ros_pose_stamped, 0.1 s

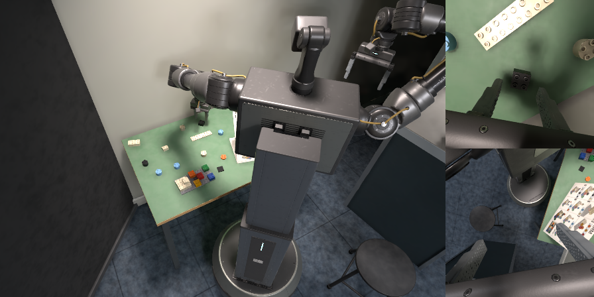R 266 -216 1377, -21 6 -98, 30 95 0, 110. L 493 501 796, 0 0 -100, 6 100 0, 54. Base. Camera -725 38 2022, 63 17 -76, 27 -96 1
right_pose: {position: {x: 0.2659, y: -0.2162, z: 1.3773}, orientation: {x: -0.150, y: -0.983, z: -0.016, w: 0.108}}
right_gripper: {position: 0.1100}
left_pose: {position: {x: 0.4930, y: 0.5011, z: 0.7965}, orientation: {x: 0.029, y: 1.000, z: 0.000, w: 0.001}}
left_gripper: {position: 0.0545}
base: {forward: 0.0000, left: 0.0000, turn_left: 0.000}

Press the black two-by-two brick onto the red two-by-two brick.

right_pose: {position: {x: 0.2658, y: -0.2161, z: 1.3774}, orientation: {x: -0.150, y: -0.983, z: -0.016, w: 0.108}}
left_pose: {position: {x: 0.4929, y: 0.5010, z: 0.7824}, orientation: {x: 0.029, y: 1.000, z: 0.000, w: 0.001}}
base: {forward: 0.0000, left: 0.0001, turn_left: 0.000}
